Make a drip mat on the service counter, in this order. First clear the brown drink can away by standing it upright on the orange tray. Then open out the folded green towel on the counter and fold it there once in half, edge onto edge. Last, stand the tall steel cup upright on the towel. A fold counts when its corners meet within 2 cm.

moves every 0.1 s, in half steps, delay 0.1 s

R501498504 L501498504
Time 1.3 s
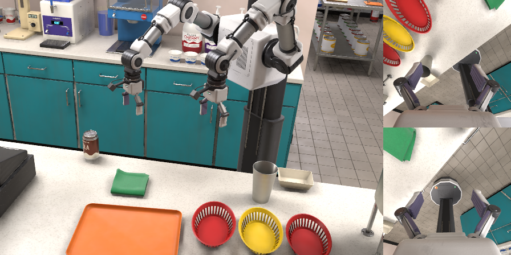C527 R446696661500600500440500580096e491599712 L525669595500600500440500580096e577568633

R497492521 L485500510499504504500
R491484546 L463504522498508511500
R481472574 L437506534497514519500
R477462595 L416508546496518525500
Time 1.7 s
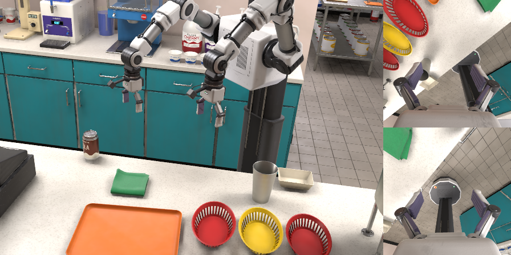C527 R444693668500600500440500580096e490594716 L518670598494600499444497583096e573568636

R473458608 L405510552494522527500
R473456610 L401512552495522529500
R473458608 L401512550495522531500
R475458607 L400512548495522533500
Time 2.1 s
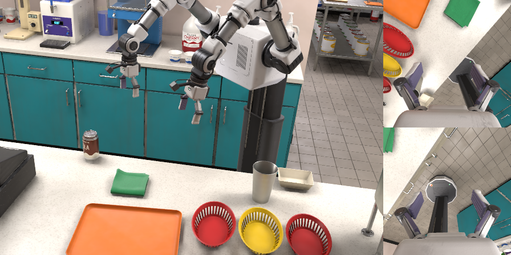C527 R438685690500600499440501580096e487580729 L498673608475597498459492591096e560569645

R475458607 L402512548495524533500
R475456607 L403512550495524531500
R476460601 L401510550495522531500
R478466591 L399510551497522533500
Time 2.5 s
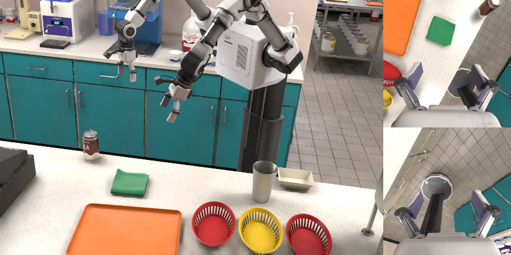C527 R433677710500600499440501580096e481570747 L478676618457590499475489596096e548573653

R483472572 L399510551497524533500
R488478553 L403512550495524533500
R493486533 L402512548495524533500
R498492514 L402510546495524531500
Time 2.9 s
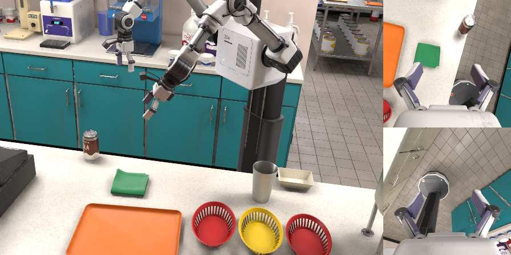C527 R430672722500600499440501580096e478566760 L457679628439579505494489599096e537581659

L402510548497524531500
L402510548497522533500
L405510550495522533500
L407510549495522531500
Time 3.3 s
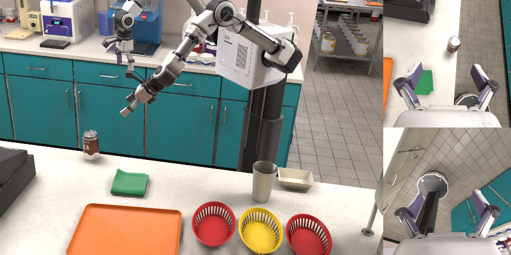C527 R430672722500600500440500580096e478566760 L437682637426566513511493599096e528593662

L414508546496520529500
L427506538496518527500
L442504529498514523500
L457502523499510516500
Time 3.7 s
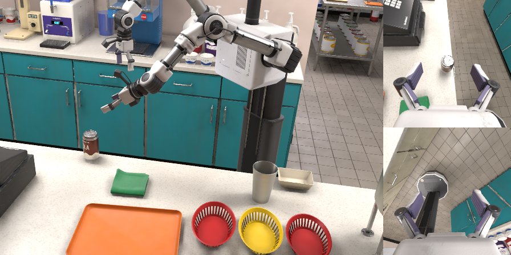C527 R430672723500600500440500580096e478566760 L421684645419554522525498597096e521605662

L474500516500506510500
L491498507499504506500
hold
hold
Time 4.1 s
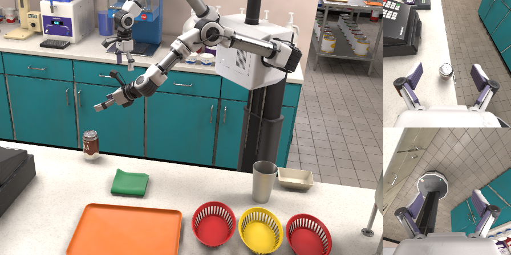C527 R430672723500600500440500580096e478566760 L417684648417550524528500596096e520609662

hold
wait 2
R504496501 L506496501
R506496501 L508496501
hold
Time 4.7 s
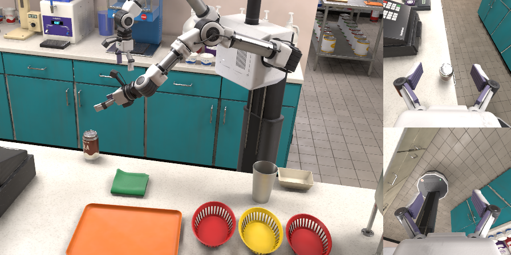C527 R430672723500600500440500580096e478566760 L417684647417550524528500596096e520609662

hold
hold
hold
R504502499 L504502499
R504510499e495518495 L504510499e499520496
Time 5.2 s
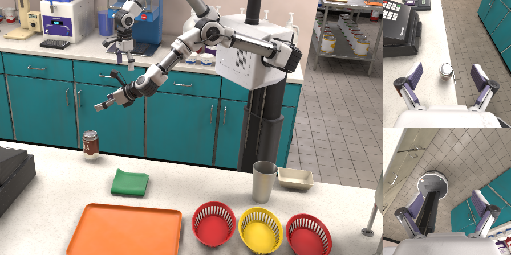C527 R430672723500600500440500580096e478566760 L417684647417550524528500596096e520609662

R504522499e495532497 L506524501e499534496
R502536500e495546497 L506536501e499548496
R502548500e493552495 L504546501e497556494
R502556502e491556493 L502554500e497562492
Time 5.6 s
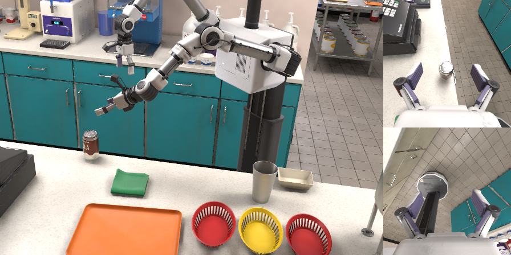C527 R430679723500600500440500580096e478573759 L418691647417550524528500596096e520616662

R504554499e491554493 L504554499e497562494
R504546499e495552495 L504548499e497556494
R504540499e495550497 L506542501e497554496
R504540501e495550497 L506542501e499554496
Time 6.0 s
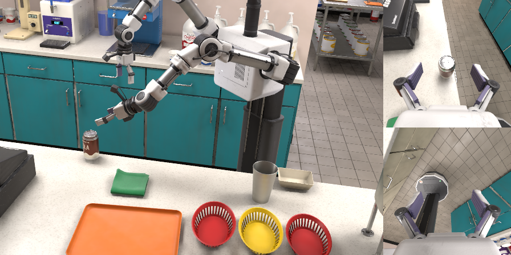C527 R430690722500600500440500580096e478583759 L417702647417550524528500596096e520626662

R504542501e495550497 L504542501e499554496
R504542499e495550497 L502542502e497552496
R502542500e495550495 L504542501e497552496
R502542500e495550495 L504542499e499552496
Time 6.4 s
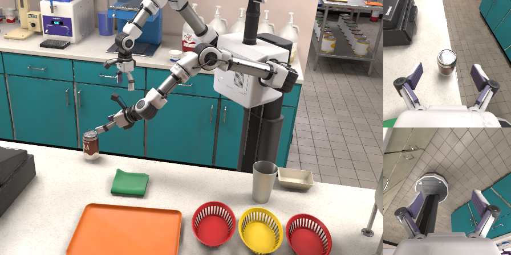C527 R430699723500600500440500580096e478592759 L418711647417550524528500596096e520635662

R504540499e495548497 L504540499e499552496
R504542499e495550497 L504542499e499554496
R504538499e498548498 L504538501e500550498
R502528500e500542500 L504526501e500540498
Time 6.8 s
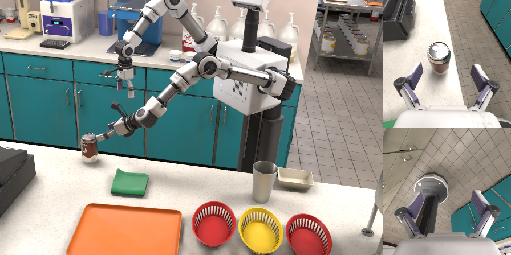C527 R430708723500600500440500580096e478601759 L418719647417550524528500596096e520644662

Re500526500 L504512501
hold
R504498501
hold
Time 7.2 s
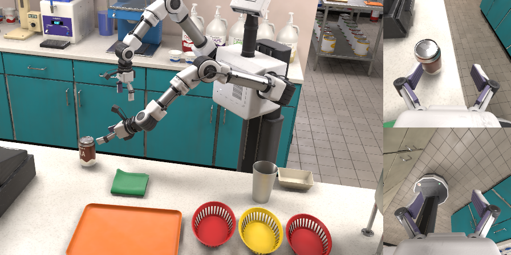C527 R430709723500600500440500580096e479604760 L418721647417550524528500596096e520646662

hold
hold
L497504482501486504500
R504498499 L489508467501474508500
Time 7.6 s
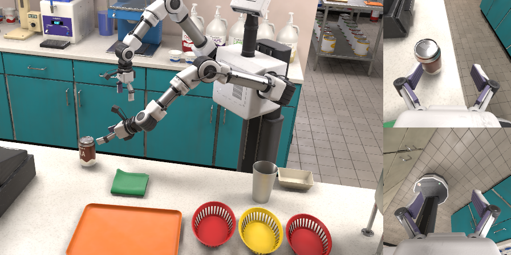C527 R430709723500600500440500580096e478604760 L417721646416549522525500597096e520646662

L484514460502466510500
L478516463502468510500
L461524474501476506500
L443530487
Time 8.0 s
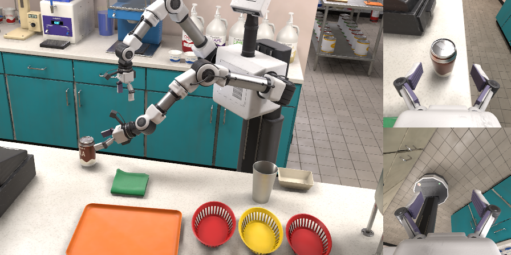C527 R430709723500600500440500580096e479604760 L411725639411545505506500600096e518653662

L439532496
L445528499
L460520500
L476512500
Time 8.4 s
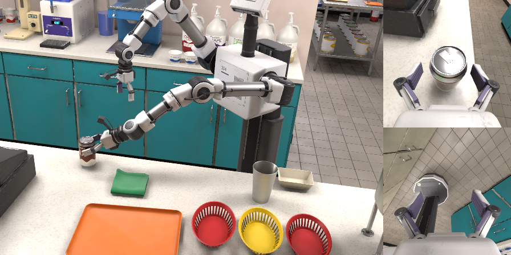C527 R430709722500600500440500580096e479604760 L399731639411545504504500600096e516672660

L490502502
hold
L506498501
L508498501
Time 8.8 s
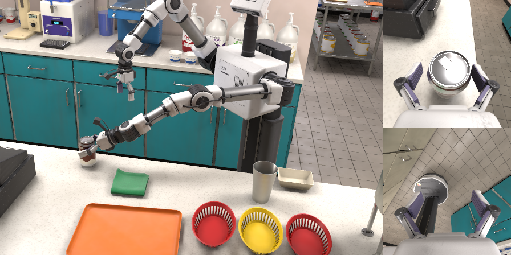C527 R430709723500600500440500580096e479604760 L397732639411544504504500600096e515677660

hold
L509496503500500502467
L509498503
hold
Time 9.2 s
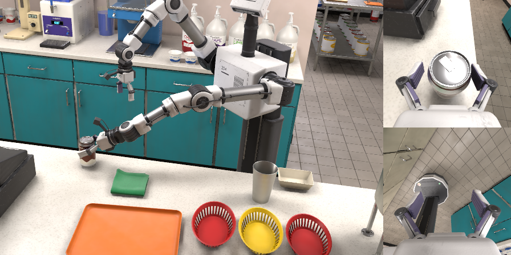C527 R430709723500600500440500580096e479604760 L397732638410544504504500600073e515677660

hold
hold
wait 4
L510470498
L513444494
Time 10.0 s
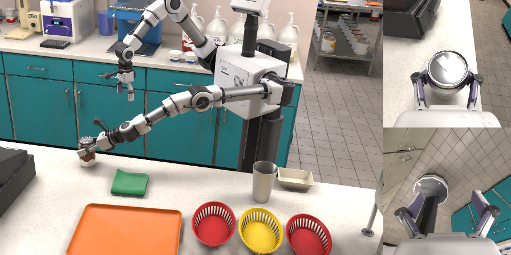C527 R430709723500600500440500580096e479604760 L397731638410544504504500600064e515676660

L530426473500498500500
L551434449500496500500
L565456427500494500500
L574482415500494500500
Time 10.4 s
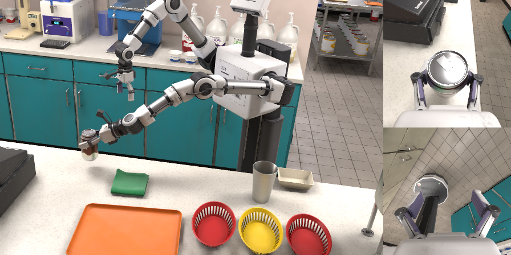C527 R430709723500600500440500580096e479604760 L404718629410543501501500600064e518658657

L577498409500494500500
L577500409500494500500
L577500409500494498500
L576500407500494498500
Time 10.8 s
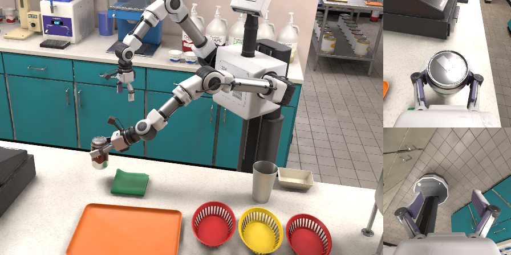C527 R430709722500600500440500580096e478604760 L419718611410544497497500600064e525651646

L576500407500494500500
L577500409500494500500
L575500409500494500500
L575500409500494500500
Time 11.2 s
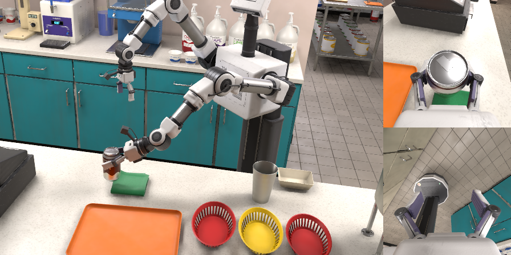C527 R430709722500600500440500580096e478604760 L434718592410543494493500600064e534648634

L573500411500494500500
L573498411500492498500
L573498411500492498500
L571498412500492500500
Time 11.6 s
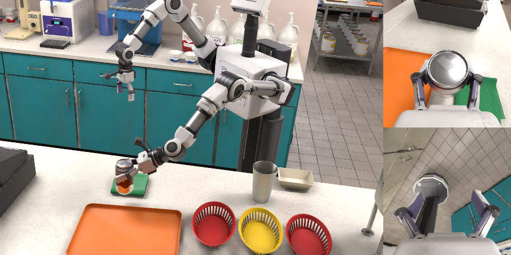C527 R430709722500600500440500580096e478604760 L448718573411544490488500599064e544648623

L571500414500494500500
L570498416500494500500
L564498421500494500500
L559500428500494500500
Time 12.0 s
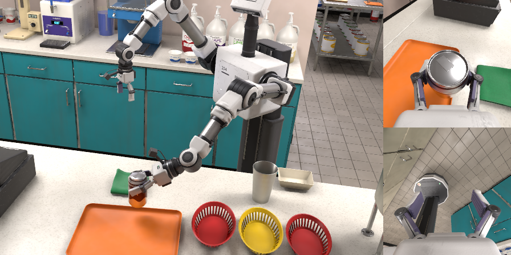C527 R430709722500600500440500580096e478604760 L462719555411544486484499599064e554652614

L551508437498494500500
L544518446498494500500
L533532462
L523538476500498500500
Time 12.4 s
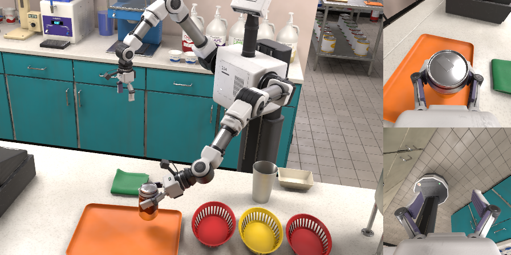C527 R430709722500600500440500580096e478604760 L471724543412544484482500598064e559658609

L513538490
L508532497
L502524502
L503516504
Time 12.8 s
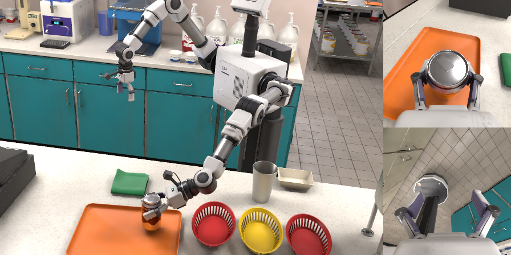C527 R430709722500600500440500580096e479604760 L472730542412544483481500598064e558665607

L501508506
hold
hold
hold
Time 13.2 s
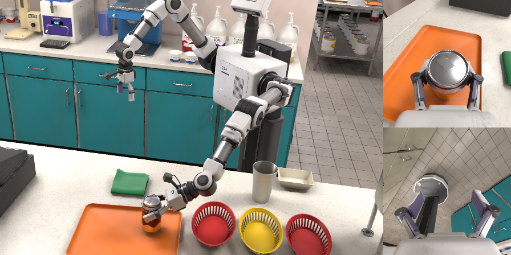C527 R430709722500600500440500580096e479604760 L472731542412544483481500598064e558666608

hold
hold
L501498504
L499498506
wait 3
L503498504500500500526
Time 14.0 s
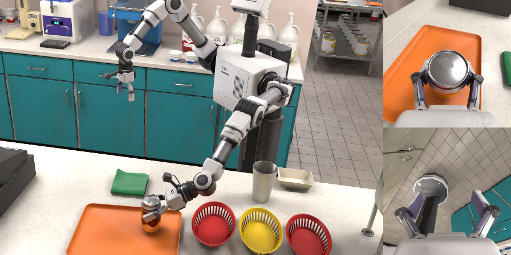C527 R430709722500600500440500580096e478604760 L472731542412544483481500598064e558666608

hold
hold
hold
hold
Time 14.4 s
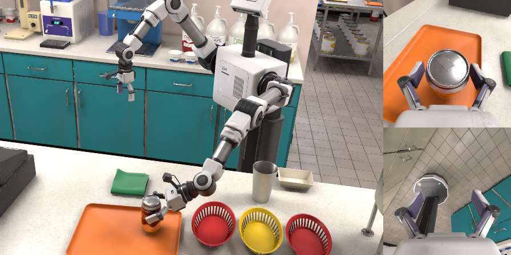C527 R430709722500600500440500580096e478604760 L472731542412544483481500598090e558666608

L501496504
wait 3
L524486510
L548474519
L568460534
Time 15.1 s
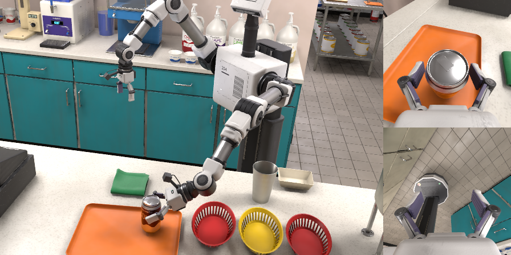C527 R430709722500600500440500580096e479604760 L474730543412544483481500598090e561660607

L571458552499502496500
L557462564501504484500
L535472569502506471500
L518480574502508463500
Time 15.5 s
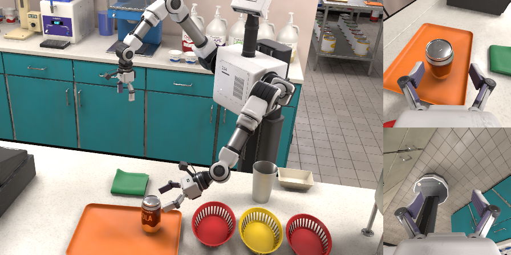C527 R431709722500600500440500580096e478604760 L487723553414549483482501598090e572641608

L507486580502510461500
L499488583502510461500
L493492584502508461500
L487498581500508462500
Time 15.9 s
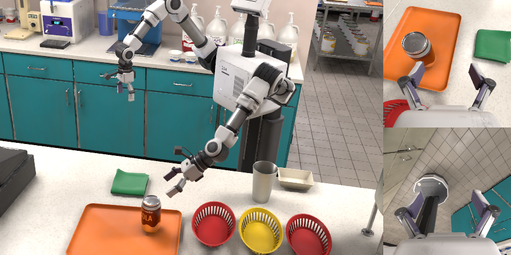C527 R430709722500600500440500580096e478604760 L488720568429569489488504599090e569629616

L478502576500508462500
L469508572502508463500
L463514571502508461500
L458520567502508461500
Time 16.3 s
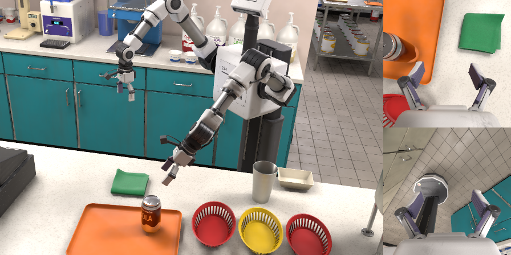C527 R430709722500600500440500580096e478604760 L483721582448585492494506600090e555625628

L451520562500508464500
L445526561500508464500
L440528558501506465500
L441528552501506467500
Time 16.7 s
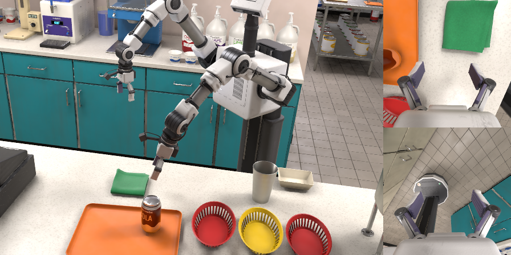C527 R430709722500600500440500580096e479604760 L472726595472596494501506600090e538633639

L448526545501506469500
L461520535502506475500
L472514527501504484500
L486508516501502492500
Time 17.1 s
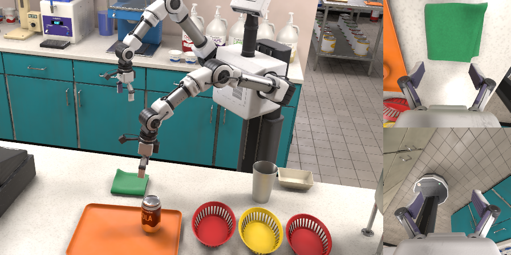C527 R430709722500600500440500580096e479604760 L462731603492600496506505600090e528647644

hold
hold
hold
hold
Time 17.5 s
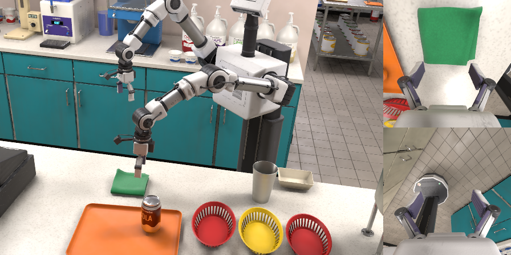C527 R430709723500600500440500580096e479604760 L460732604495600496507504600090e527649645

hold
L504498497
hold
hold
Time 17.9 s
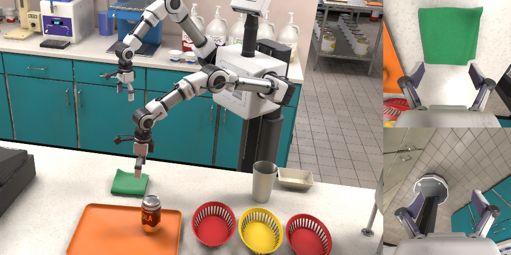C527 R430709722500600500440500580096e478604760 L460732604494600496507504600090e527649644

L504500499
hold
hold
L502518502500500500470
L502538502
